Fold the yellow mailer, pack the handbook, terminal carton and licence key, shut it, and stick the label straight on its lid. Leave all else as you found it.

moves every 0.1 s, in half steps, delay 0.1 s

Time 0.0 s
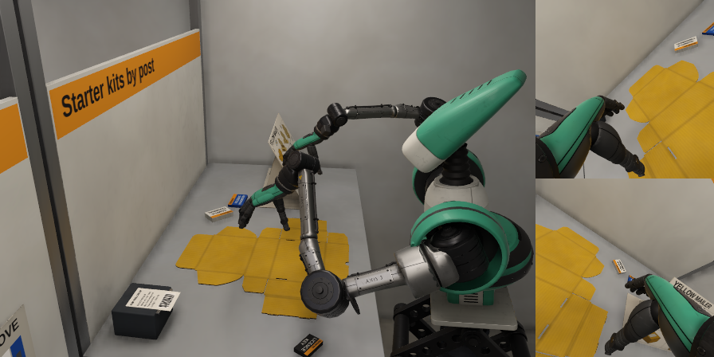C522 R528651627501600500404501527096t515488623i521606624m504606625r487607622l472604602e635607639 L497657542499600501596501472096t515512623i521394624m504394625r487393622l472396602e531664470

hold
R502492499 L502492499
R502476499e504474495 L502476499e512490512
R502456499501500502500e507448491 L503456501501500502500e520476518
R502442499e507430489 L503442501e524462521
R504446500e503434489 L503446498e522462517
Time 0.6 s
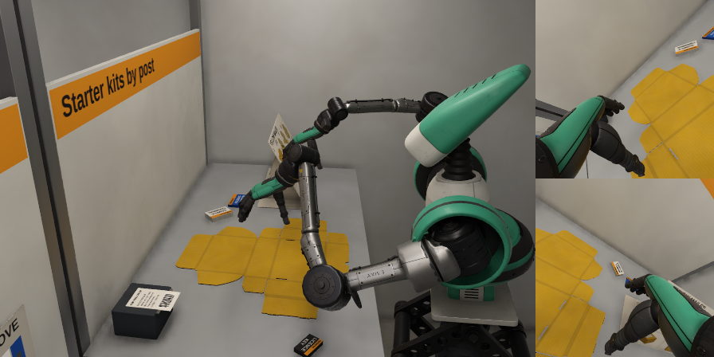C522 R528644627500600500404500527096t515488623i521606624m504606625r487607622l472604602e636598637 L497649542499600501596501472096t515512623i521394624m504394625r487393622l472396602e533659473

R502452499e502440492 L502452499e521464516
R498460501e500444493 L498460501e522464513
R496470500e499446494 L497470502e522470510
R498482501499500498500e496460498 L497484499499500498500e522482510
R500496500e497482499 L500498500e514498508
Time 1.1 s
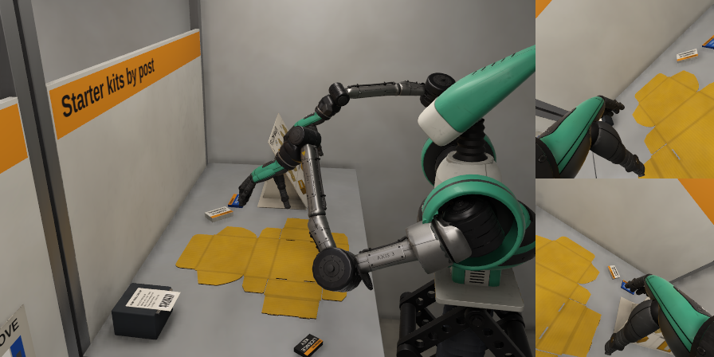C522 R528634627500600500404500527096t515488623i521606624m504606625r487607622l472604602e635584636 L497640542499600501596501472096t515512623i521394624m504394625r487393622l472396602e539651476

R500502500 L500502500e506504506
hold
hold
hold
L502498499
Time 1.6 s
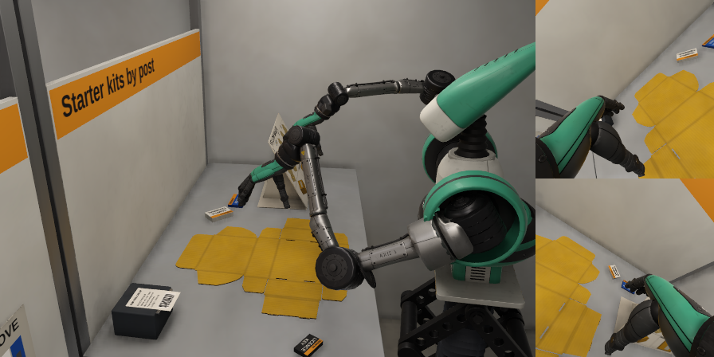C522 R528635627501600500404501527096t515488623i521606624m504606625r487607622l472604602e635584636 L497640542500600501596500472096t515512623i521394624m504394625r487393622l472396602e540652477

Li499500500m500508500r500503501
Li497500500m500530494r500525500l501510505
Li495500500m501553474r501555484l504540505
Li495500500m502551453r502559458l507562483
Lm502530457r502538446l506552457
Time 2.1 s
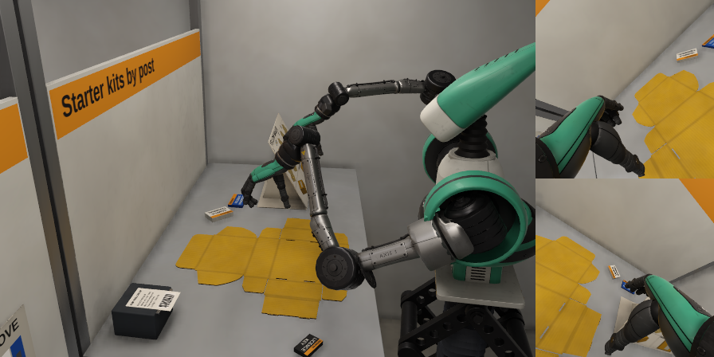C522 R528634627501600500404501527096t515488623i521606624m504606625r487607622l472604602e635584636 L497640542500600501596500472076t515512623i516395624m505447600r488448605l476437606e540652477

Lr502513462l503524456
Ll500502475
Lr500499497l500499491
Lr500500499l500500496
Lr500500499l501500498
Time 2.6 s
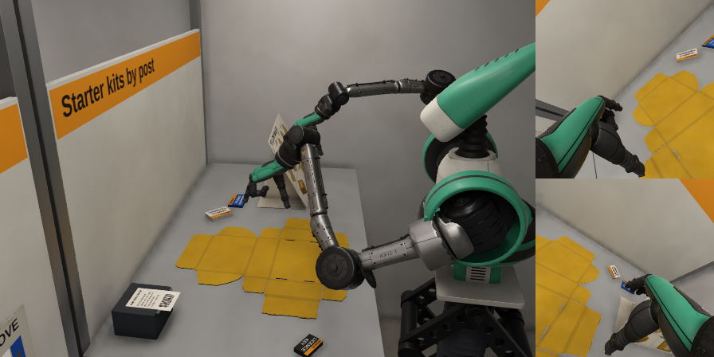C522 R528634627501600500404501527096t515488623i521606624m504606625r487607622l472604602e635584636 L497640542500600501596500472072t515512623i515395624m506456575r490460567l478461560e540652477

Lr500500499
hold
Ri499500500m500496500
Ri497500500m500476497r500484501l500495502
Ri496500500m501450480r500456492l502471507
Ri495500500m502445456r502438465l506442491
Rm502466457r503452448l507442463
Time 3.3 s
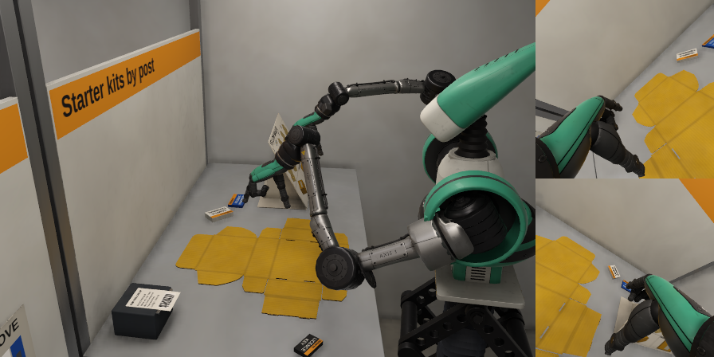C522 R528634627501600500404501527077t515488623i517605624m505556605r488561612l474572608e635584636 L497640542500600501596500472072t515512623i515395624m506457575r490460566l479461560e540652477

Rm501488474r502479458l505467455
Rm501497492l501493467
Rm500499495r500500495l500500489
Rr500500498l501500498
Rm500500497r500500498l501500498
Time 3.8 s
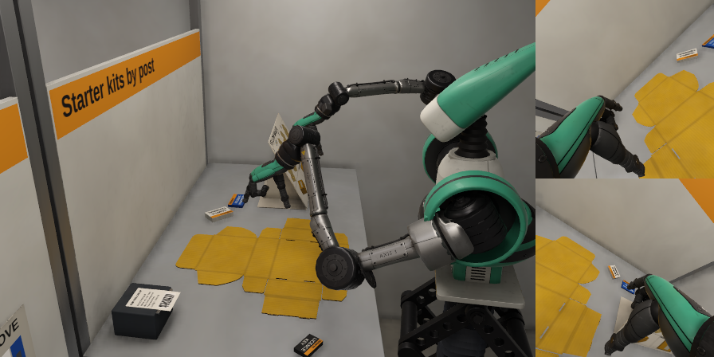C522 R528634627501600500404501527072t515488623i515605624m506544575r490540569l479538562e635584636 L497640542500600501596500472072t515512623i515395624m506457575r490460566l479461560e540652477

Rr500500498
Rr500500498
Rr500500498l500500499
R503502505
R509506515498498501500
R514512527497496502500
R519520535495492503500r500501500
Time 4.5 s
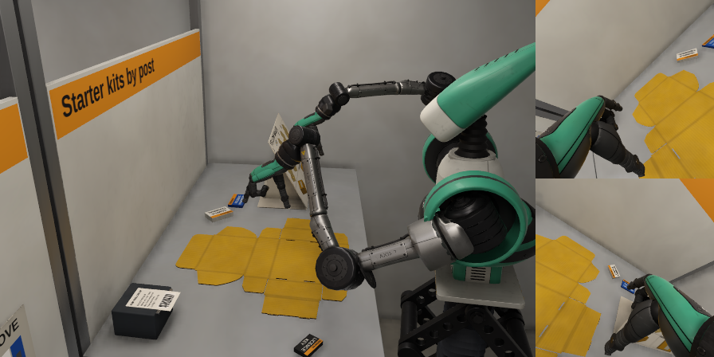C522 R530636630500600499403500526072t515488623i515605624m506544575r490540566l479539560e637587637 L497640542500600501596500472072t515512623i515395624m506457575r490460566l479461560e540652477

R524530540495490503500e529556518
R526544540493486504500e534568517
R524554532491482505500e531582517
R518566519490476506500e525600515
R511574503491472508500
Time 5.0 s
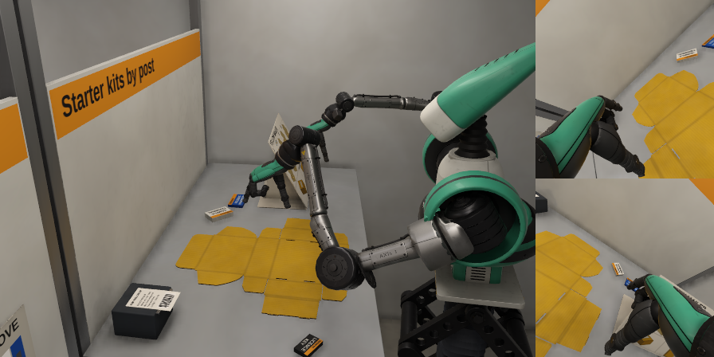C522 R535647637496600491401497512072t515488623i515605624m506544575r490540566l479539560e645606641 L497640542500600501596500472072t515512623i515395624m506457575r490460566l479461560e540652477

R499582482491466512500e505614501
R485582460490462515500e492620495
R470578434490458518500e477622488
R461570414492454521500e464614479
R454562395492452526500
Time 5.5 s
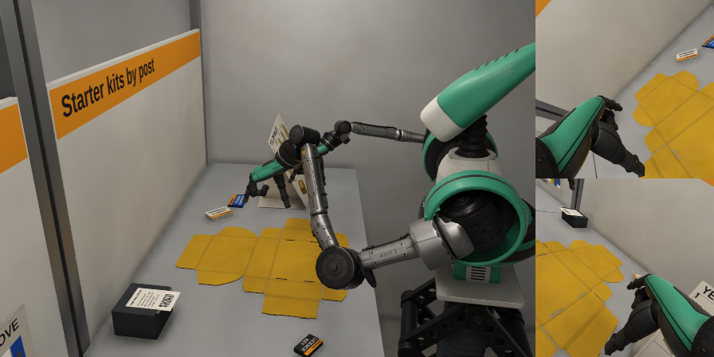C522 R530667625487597480404483478072t515488623i515605624m506544575r490540566l479539560e642636640 L497640542500600501596500472072t515512623i515395624m506457575r490460566l479461560e540652477

R448544382493454527500
R447532376496456528500
R450516376499458529500
R457506384500462528500
R467498397498468524500
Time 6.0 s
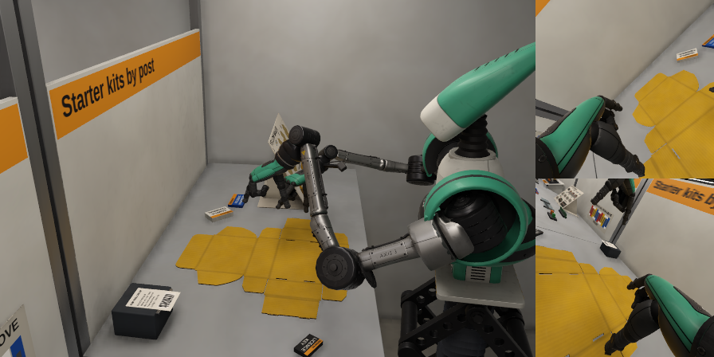C522 R516673595474592470426461445072t515488623i515605624m506544575r490540566l479539560e627656630 L497640542500600501596500472072t515512623i515395624m506457575r490460566l479461560e540651477

R475494415499474522500
R481494437500480516500
R489494462499488510500
R495498484
hold
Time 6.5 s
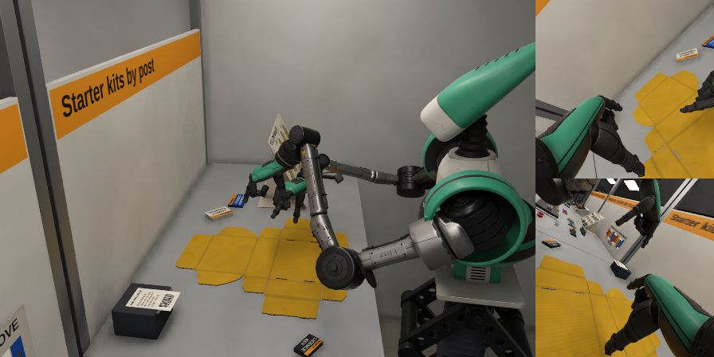C522 R512672580468588465440453435072t515488623i515605624m506544575r490540566l479539560e620661625 L497640542500600501596500472072t515512623i515395624m506457575r490460566l479461560e540651477

hold
hold
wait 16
R502502499t500502501i500492502 L510524508507518508500t500498501i500508502e503518466
R502508499t500507502i500487502 L517550518513536513500t500493502i500513502e516542437
R502514499t500512501i500484497 L526576524518552519500t500488501i500516497e537568422
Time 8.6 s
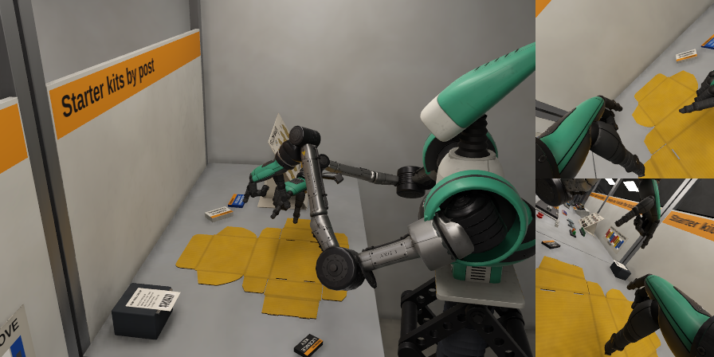C522 R512672580468588465440453435068t515489623i515601625m506544575r490540566l479539560e620662625 L498643543497600503594504465069t515511623i515399625m506457575r490460566l479461560e541655471

R499516498t500513501i500488494 L531584528522562522500t500487501i500512494
R500520500i500489487 L535594531525566522500i500511487
R500520500i501490485 L535594531526566524500i501510485
R502518499t500502496i500497492 L533594532526566524500i500503492
R500514500t500506492i500498495 L530590531526566524500t500500497i501502495
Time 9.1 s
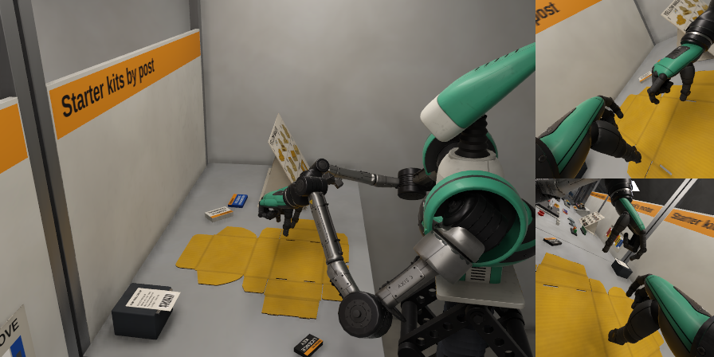C522 R512677580468588465440453435043t515503625i516578610m506544575r490540566l479539560e621663624 L505665551485595526560530426042t515496626i516422610m506457575r490460566l479461560e555671452

R500512500t500511483i500499498 L523576523523554519500t500495493i500501498
R500510500t501511488i500499500 L516558516518540515500t500490485
Rt500508500i501493498m500500498r500500498l500500499 L508532509511522507500t501487487l500500499
Rt499497503i500500499m500500499r500500499l500501500 L503512505t500487499i501509498m500500497r500500498l500500498
Rt499500497i500499499 Lt499503500i500500501m500500499r499500500l500500499
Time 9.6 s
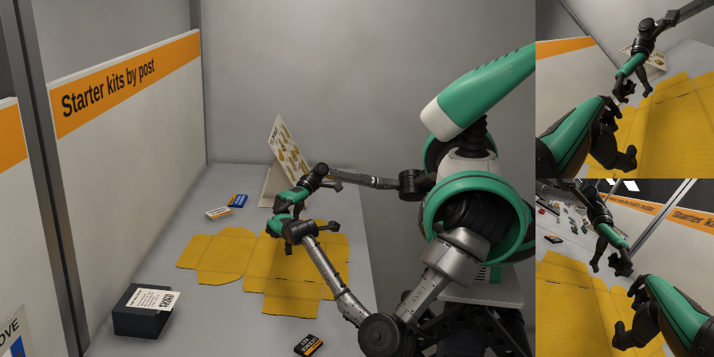C522 R512679580468588465440453435027t516517614i516575607m506544574r490540566l479539559e621664624 L509679557486588545527547416030t516484611i516423607m506457575r490460566l479461560e560672444

Rt501509492i501495498m500500499r500500499l500500499 L500500500500500500500t499501498i500501500r500500501
Rt501517491i502487496m500500497r500500497l501500497 Lt500502493i499495501m500500501r500500501l500500501
Rt501499497i500503501m500500501r500500501l500499500 Lt501499494i504506503m500500501
Li505511496
Rt500490501r500500502l500500502 Li504511496
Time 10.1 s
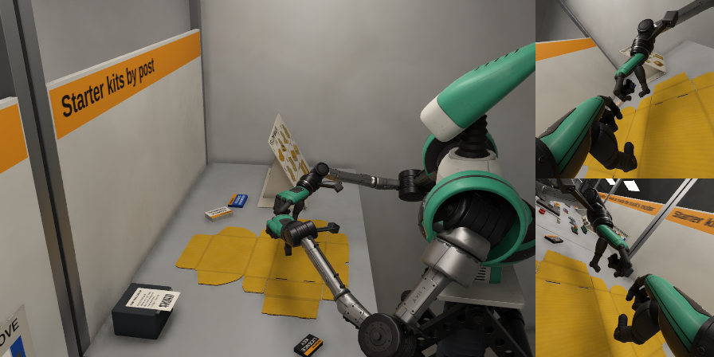C522 R512679580468588465440453435019t516523606i517571606m506543573r490540565l479539558e621664624 L509679557486588545526547416027t516483608i518427609m506457574r490460566l479461560e560672444

Li503511495
Li502510494
Li501510493
Li499509493
Li499508492
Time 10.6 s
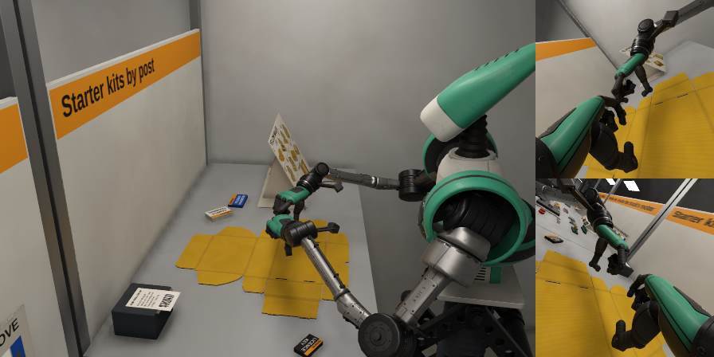C522 R512679580468588465440453435029t516516607i516577608m506544574r490540566l479539560e621664624 L509679557486588545527547416018t516484607i523445599m506457574r490460566l479461560e560672444

Li499507492
Li499507491
Li499506491
Li499505491
Li500504491
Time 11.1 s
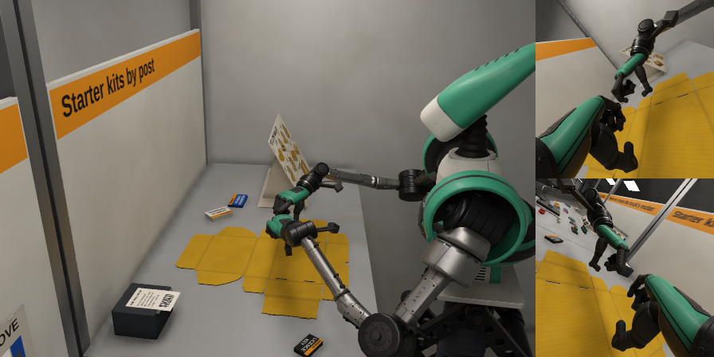C522 R512679580468588465440453435029t516516607i516577608m506544574r490540566l479539560e621664624 L509679557486588545527547416013t516484607i521456585m506457574r490460566l479461560e560672444

Ri504494503 Li500504493
Li500505494
Ri504488496 Li499505495
Ri503488495 Li499504495
Ri502488495
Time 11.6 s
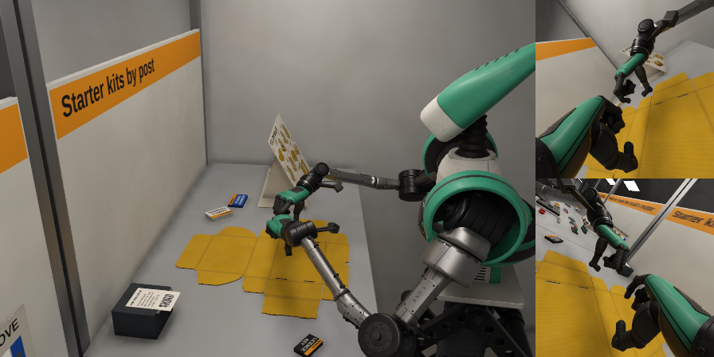C522 R512679580468588465440453435024t516516607i521567607m506544574r490540566l479539560e621664624 L509679557486588545527547416009t516484607i520463574m506457574r490460566l479461560e560672444

Ri501490494
Ri500490493
Ri499491493
Ri499492492
Ri499492492
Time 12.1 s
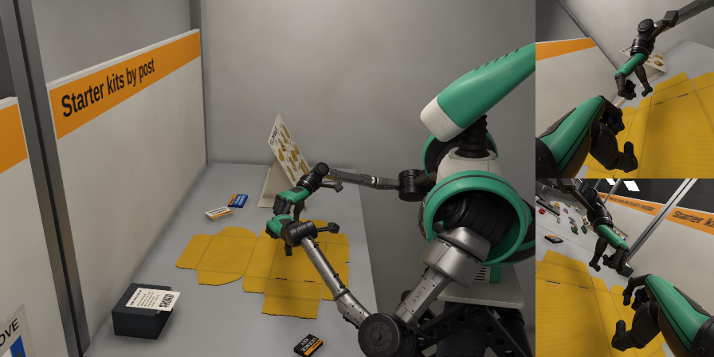C522 R512679580468588465440453435016t516516607i522551598m506544574r490540566l479539560e621664624 L509679557486588545527547416008t516484607i520465572m506457574r490460566l479461560e560672444

Ri499493492
Ri499494491
Ri499495491
Ri500495491
R500518500i500496491 L502518499
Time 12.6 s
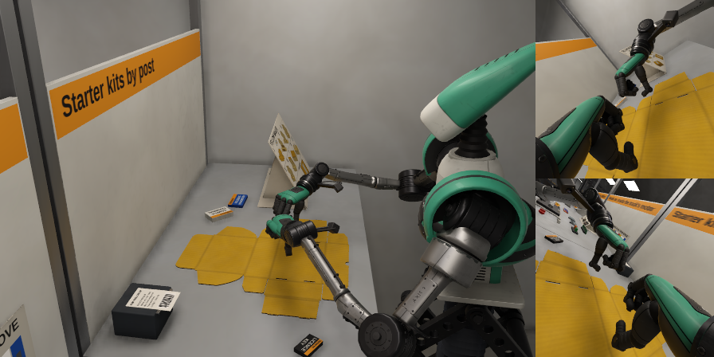C522 R512679580468588465440453435011t516516607i520541583m506544574r490540566l479539560e621664624 L509679557486588545527547416008t516484607i520465572m506457574r490460566l479461560e560672444

R500552500i500496492e506510494 L502552499
R502584499502500499500i499496493 L502584499
R500600500 L500600500
R502594499 L499592498
R502572499i500500499 L502572499
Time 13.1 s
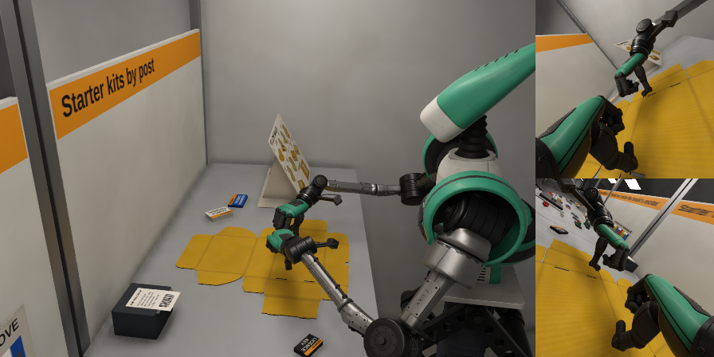C522 R512696580469588466440453435008t516516607i520535573m506544574r490540566l479539560e623669619 L509696557486588545527547416008t516484607i520465572m506457574r490460566l479461560e564676443

R502542499 L500542500
R502534499500498500500 L502532499
R492534491497500499500 L491532493499502498500
R480532475496502500500 L476530479502504499500
R470532457496504500500 L464528463502506499500
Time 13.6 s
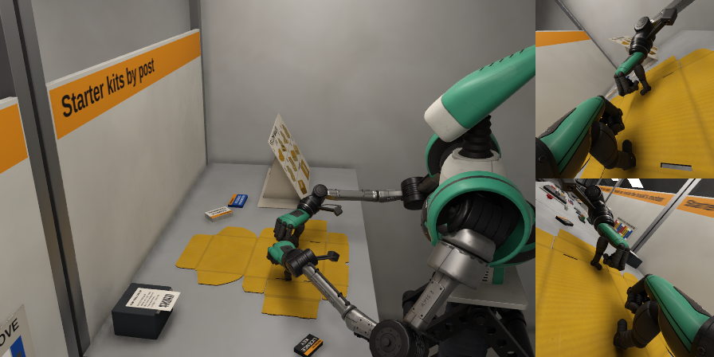C522 R512700580468589468439455434007t515517607i520535572m506544574r490540566l479539560e621669619 L509700556486589544526546415004t517479606i520465572m506457574r490460566l479461560e563675443

R464532444494506501500 L455528452503508501500
R461532439492506502500 L452528447504510500500
R462532436490506503500 L452528447504510500500
R465532437490506503500 L455528448504510500500
R465532437492506502500 L455528448504510500500
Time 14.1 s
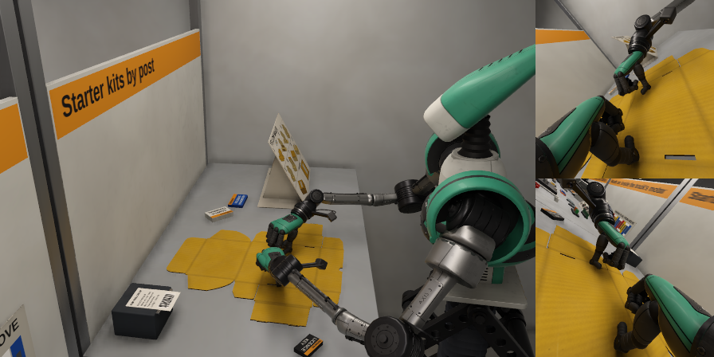C522 R504700570467590471435456438009t512515607i520535572m506544574r490540566l479539560e614671614 L500700545488589544521545414000t521476606i520465572m506457574r490460566l479461560e559669437

R466532439493506504500 L456526449504510500500
R468532442491506505500 L458526453504510500500
R475532454490504503500 L467526464
hold
R493514484 L490512492503504501500
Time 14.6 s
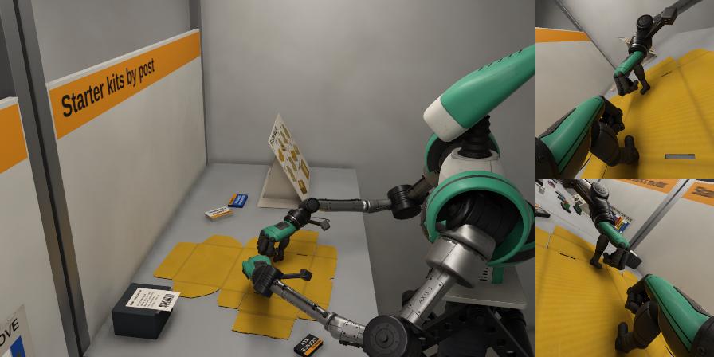C522 R498700560466590473432456441009t511515607i520535572m506544574r490540566l479539560e609673609 L493700536491589545517546413000t521476606i520465572m506457574r490460566l479461560e558668436

R496484489 L491488493
R488460512497496499500 L480464486498506501500
R484446551509488492500 L464444475487510498500
R480458588522480482500 L449452461473512497500
R480484607529476474500 L433478449461516497500
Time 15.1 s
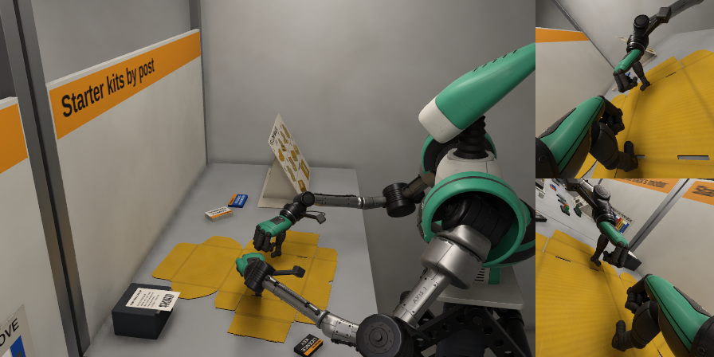C522 R496693565472593475434462435008t516516607i520535572m506544574r490540566l479539560e603667613 L487693531493592539513539409008t516483607i520465572m506457574r490460566l479461560e552662436

R475500615532476472500 L421500442456518496500
R473506616532474472500 L417506438453518495500
R477504602529476474500 L427506443457514498500
R485502584524480479500 L443502455466512497500
R493500555520488486500 L465500472477508500500
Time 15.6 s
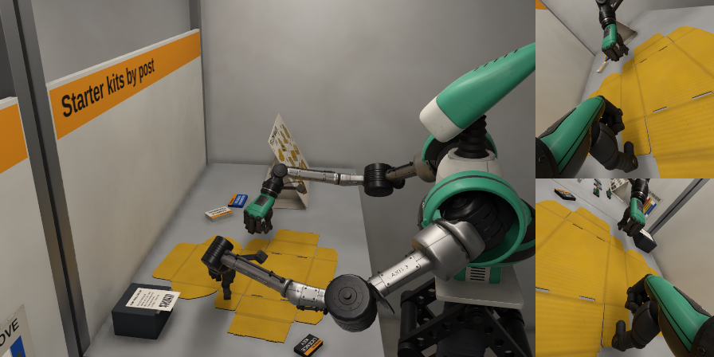C522 R491694593497600497445496416008t516516607i520535572m506544574r490540566l479539560e585650613 L469694516499600504501504400008t516484607i520465572m506457574r490460566l479461560e537647450

R497500527510494494500 L485498486
hold
hold
hold
R497526502503498498500 L504526502497498499500
